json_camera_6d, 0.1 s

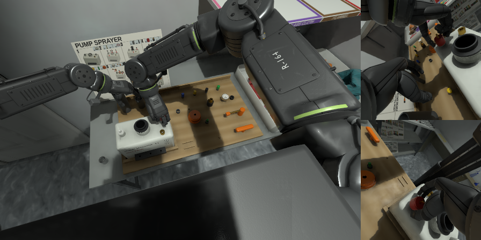R -74 -17 574, -8 38 92, 52 81 -28, 40, tips 12 13 105, 20 66 105, 5 65 105, -8 34 55, -18 33 50. L -204 -75 598, 0 48 88, -90 38 -20, 49, tips 12 -8 104, 20 -69 105, 5 -70 105, -8 -34 55, -18 -33 50. Base. Head -15 61. Camera 681, 0 -48 -88
{"right": {"position": [-0.074, -0.017, 0.574], "rotation": [0.850, -0.458, 0.259, 0.520, 0.805, -0.284], "gripper": 0.040, "thumb": [0.012, 0.013, 0.105], "index": [0.020, 0.066, 0.105], "middle": [0.005, 0.065, 0.105], "ring": [-0.008, 0.034, 0.055], "little": [-0.018, 0.033, 0.050]}, "left": {"position": [-0.204, -0.075, 0.598], "rotation": [0.429, 0.793, -0.433, -0.903, 0.377, -0.205], "gripper": 0.049, "thumb": [0.012, -0.008, 0.104], "index": [0.020, -0.069, 0.105], "middle": [0.005, -0.070, 0.105], "ring": [-0.008, -0.034, 0.055], "little": [-0.018, -0.033, 0.050]}, "base": [0.000, 0.000, 0.000], "head": [-0.264, 1.068]}

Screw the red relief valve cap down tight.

{"right": {"position": [-0.073, -0.018, 0.575], "rotation": [0.846, -0.467, 0.257, 0.528, 0.803, -0.278], "gripper": 0.040, "thumb": [0.012, 0.013, 0.105], "index": [0.020, 0.066, 0.105], "middle": [0.005, 0.065, 0.105], "ring": [-0.008, 0.034, 0.055], "little": [-0.018, 0.032, 0.050]}, "left": {"position": [-0.204, -0.075, 0.598], "rotation": [0.429, 0.793, -0.433, -0.903, 0.377, -0.206], "gripper": 0.049, "thumb": [0.012, -0.008, 0.104], "index": [0.020, -0.070, 0.105], "middle": [0.005, -0.070, 0.105], "ring": [-0.009, -0.034, 0.055], "little": [-0.017, -0.033, 0.049]}, "base": [0.000, 0.000, 0.000], "head": [-0.264, 1.067]}
